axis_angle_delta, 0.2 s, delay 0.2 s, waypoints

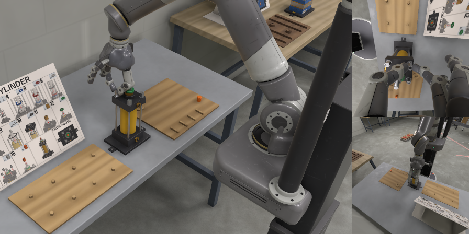R 621 63 229, 5 -1 -100, 100 1 5, 7, tips 0 -17 176, 30 95 176, 0 14 178, -30 95 176. Base. Camera -253 967 1101, 44 -65 -62, -78 -62 10

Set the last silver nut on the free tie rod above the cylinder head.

position: 0.0 0.0 -0.7; gripper: 0.0; thumb: 0.0 1.0 -0.4; middle: 0.0 -1.6 -0.7; ring: 0.0 0.0 0.0
base: 0.0 0.0 0.0
